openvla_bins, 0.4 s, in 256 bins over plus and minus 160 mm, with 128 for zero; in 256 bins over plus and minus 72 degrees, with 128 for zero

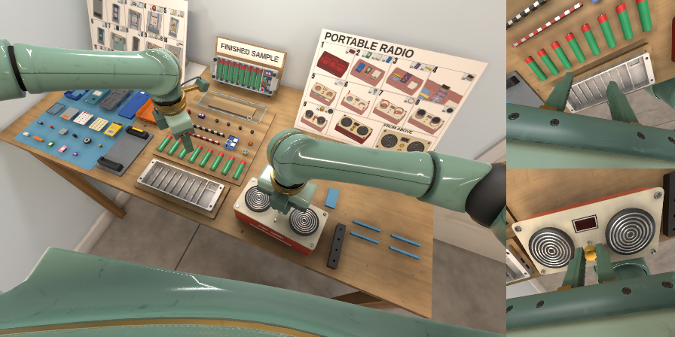R 66 90 571, 0 53 85, 88 40 -25, 17. L -178 -75 631, 0 52 86, 47 75 -45, 50. Base. Camera 638, 0 -53 -85

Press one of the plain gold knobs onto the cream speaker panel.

128 129 131 128 129 128 1 128 128 128 128 128 128 117 128 128 128
